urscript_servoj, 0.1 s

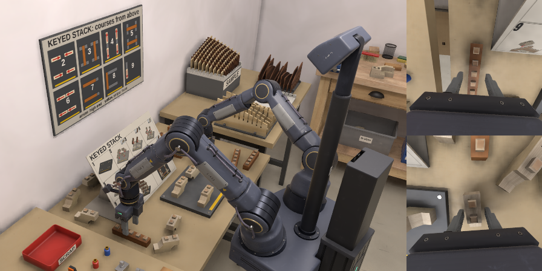R joints -3 61 0 70 -25 53 -6, 593 -160 27, 0 0 -100, 43 -90 0, 48. L joints 14 37 -13 95 -16 42 4, 464 384 57, 0 0 -100, 28 -96 0, 52. Torso joints 505. Base. Camera -399 1062 1105, 54 -66 -52, -75 -66 6
servoj([-0.0557, 1.0559, 0.0012, 1.2237, -0.4426, 0.9277, -0.1121]) # right
rq_move(143) # right
servoj([0.2424, 0.6417, -0.2211, 1.6533, -0.2792, 0.7306, 0.0666]) # left
rq_move(134) # left
set_torso([0.505])
set_base([0.000, 0.000, 0.0000])

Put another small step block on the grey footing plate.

servoj([-0.0578, 1.0547, -0.0012, 1.2283, -0.4449, 0.9221, -0.1087]) # right
rq_move(223) # right
